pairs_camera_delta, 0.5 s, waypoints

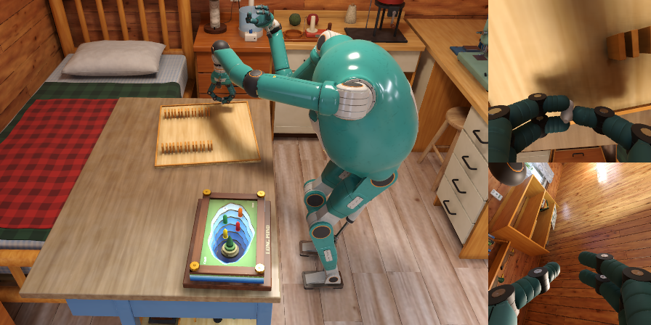R 43 -632 1722, -42 1 -91, 87 -27 -40, 20, tips 0 -20 145, 12 18 147, -12 18 147. L -93 -260 1751, -1 79 62, -99 -11 13, 1, tips 0 11 128, 12 -8 130, -12 -7 130. Base. Camera 1765, 0 -78 -62

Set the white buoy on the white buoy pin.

R: position x=+0 y=+0 z=+0 grip=+1 index index_x=+0 index_y=+0 index_z=+0 middle middle_x=+0 middle_y=+1 middle_z=+0 | L: position x=+3 y=+108 z=-158 rotation rx=+0.2 ry=-8.1 rz=-6.5 grip=-1 thumb thumb_x=+0 thumb_y=-2 thumb_z=-2 index index_x=+0 index_y=+3 index_z=-1 middle middle_x=+0 middle_y=+2 middle_z=-1 | base forward=+0 left=+0 turn_left=+0.0
